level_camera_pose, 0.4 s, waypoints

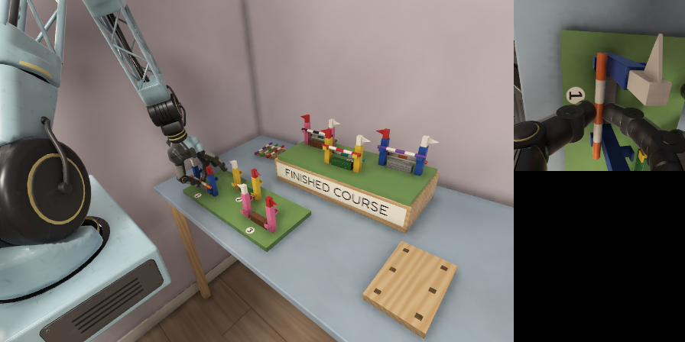R -266 469 802, 13 98 13, 71 -18 68, 4, tips 0 -15 175, 30 94 177, 0 12 178, -30 94 176. Base. Camera 544, -6 50 87, 99 12 0
R433617450513598513571482568004t500500500i500500500m500500500r500500500 B500500500

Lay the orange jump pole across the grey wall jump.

R434618451513598513571482568000t500510496m500486494
